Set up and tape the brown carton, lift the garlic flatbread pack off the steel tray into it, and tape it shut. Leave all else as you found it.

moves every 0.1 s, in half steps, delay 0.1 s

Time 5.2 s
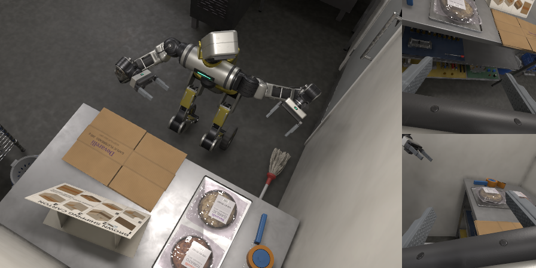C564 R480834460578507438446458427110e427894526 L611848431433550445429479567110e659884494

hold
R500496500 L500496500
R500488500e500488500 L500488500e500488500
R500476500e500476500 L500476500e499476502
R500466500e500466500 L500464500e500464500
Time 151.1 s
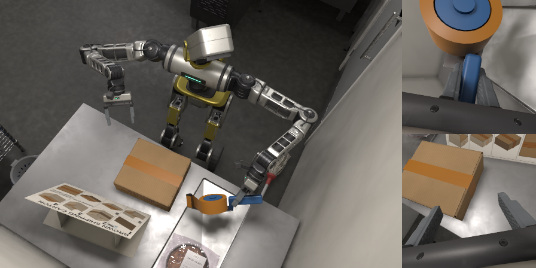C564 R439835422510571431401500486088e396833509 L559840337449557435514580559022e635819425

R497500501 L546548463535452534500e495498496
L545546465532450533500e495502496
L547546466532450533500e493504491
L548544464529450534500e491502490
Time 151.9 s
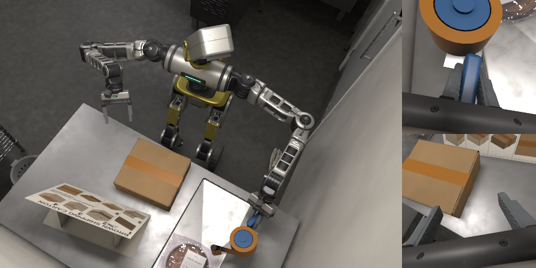C564 R438834423509572431401500486088e396832511 L580862320470570435430530565022e631820420

L545548469523448529500
L540548471521454526500
L528552479514466519500
L516558487507480509500
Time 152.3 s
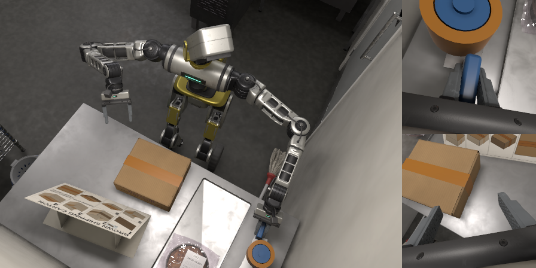C564 R438834423509572431401500486088e396832511 L590874314479576439407503536022e627821415

L506556496
L502546501499498502500
L499534502497500501500
L500524500496500498510
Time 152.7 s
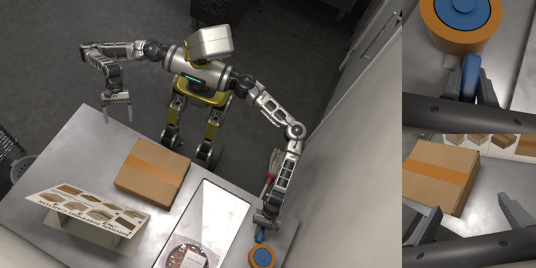C564 R438834423509572431401500486088e396832511 L591886313480577440405499530022e624825412

L501512498496500498507
L502506501
hold
L501502503501500498526
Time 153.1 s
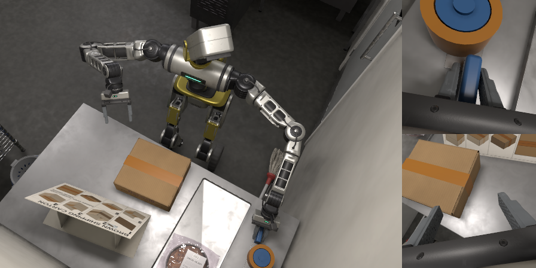C564 R438834423509572431401500486088e396832511 L591888312480576439405500530029e623826412

hold
L500500500
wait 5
L501500503
hold
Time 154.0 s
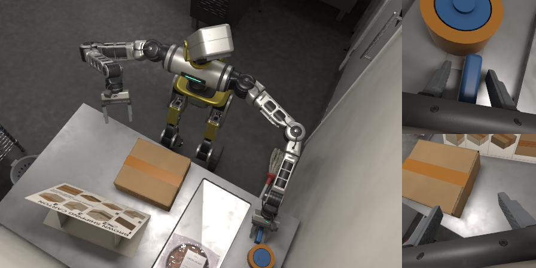C564 R438835423509572431401500486088e396832511 L591888313481577439405500530055e623826412

hold
hold
L500462500
L497424501500502500503
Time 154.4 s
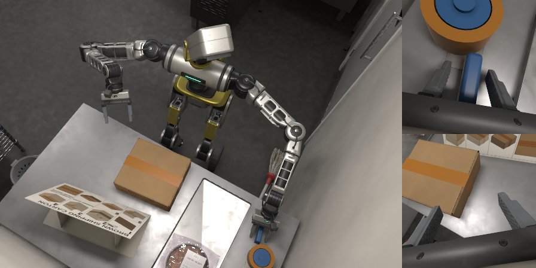C564 R438835423509572431401500486088e396832511 L591888313481577439405500530055e624826412

L487416514499504502500
L474428530499508502505
L456438553499514502500
L441448573499518502505
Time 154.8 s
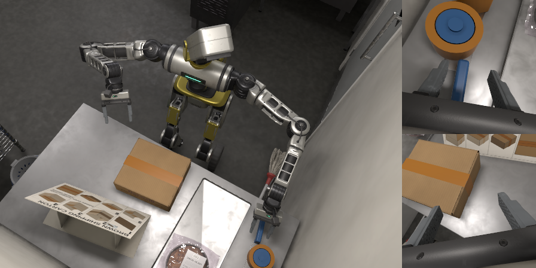C564 R438835423509572431401500486088e396832511 L588872316478576439406500533063e628822416

L433454582497520501500
L429456585497522501506
L429454585499522502500
L429456585499522502506
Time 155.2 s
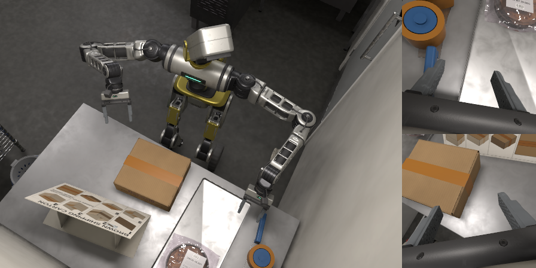C564 R438835423509572431401500486088e396832511 L574861333469575441412500547074e634820424

L429456587499522502500
L429456587499522502505
L429456587499524502500
L429454585499524502500
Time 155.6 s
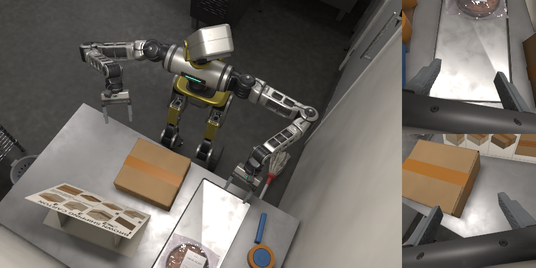C564 R438835423509572431401500486088e396832511 L559851353459574446420500560084e636820428

L429454587499522502500
L429454587499522502504e487482484
L429456587499522502500e486476481
L435460581499520502500
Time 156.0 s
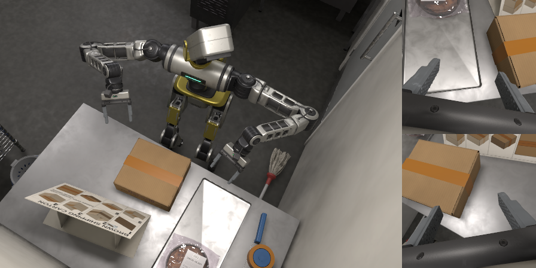C564 R438834423509572431401500486088e396832511 L543840372450573453432500573088e635817426

L460474548499514502500
L485492515502506501500
hold
L501500498
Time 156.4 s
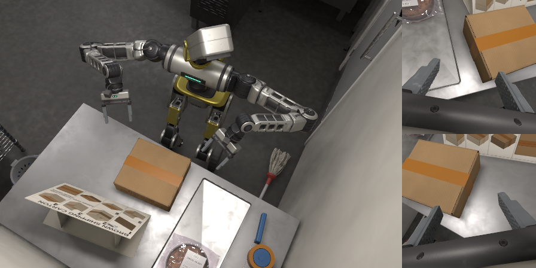C564 R438834423509572431401500486088e396832511 L534835383445572458439500579088e632814422

hold
hold
hold
hold
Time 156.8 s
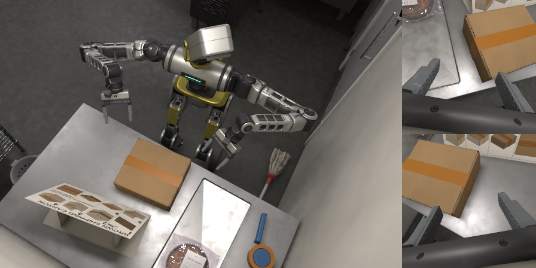C564 R438834423509572431401500486088e396832511 L534835383445572458439500579088e632814422

hold
hold
hold
hold
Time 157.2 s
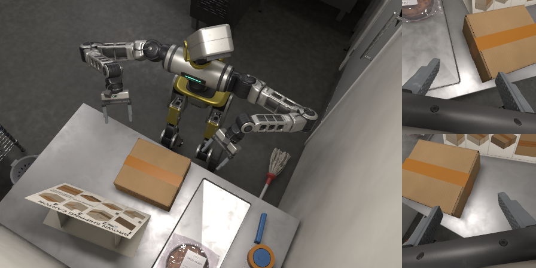C564 R438835423509572431401500486088e396832511 L534835383445572458439500579088e632814422

hold
hold
hold
hold
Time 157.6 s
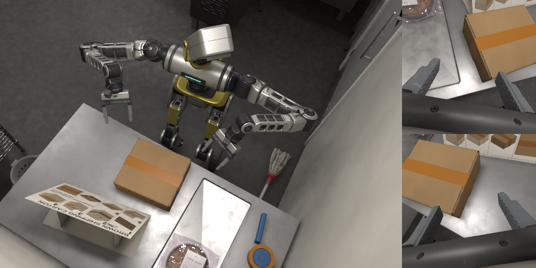C564 R438835423509572431401500486088e396832511 L534835383445572458439500579088e632814422

done
